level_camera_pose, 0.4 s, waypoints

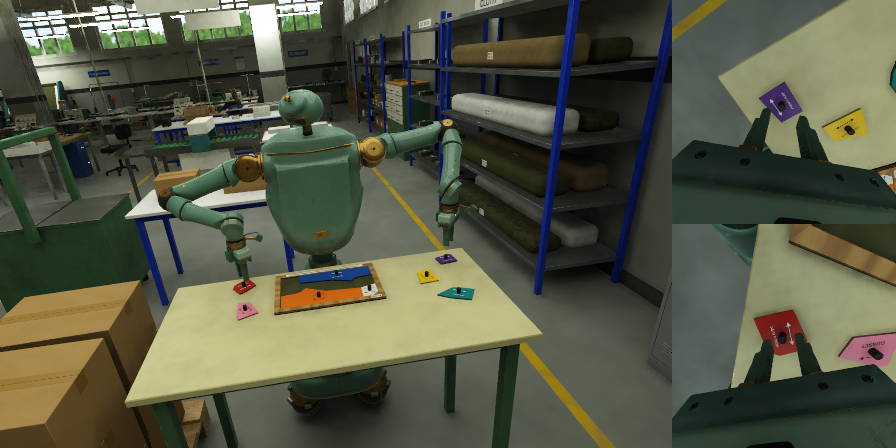R -416 716 1269, 0 100 0, 62 0 -79, 31. L 366 679 1344, 0 100 0, -54 0 -84, 37. Base. Camera 768, -4 39 92, 100 9 0
R396679567500600500562500421031 L591670586500600500446500416037 B500500500

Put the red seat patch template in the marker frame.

R394684568500600500561500421031 L592670586500600500445500417037
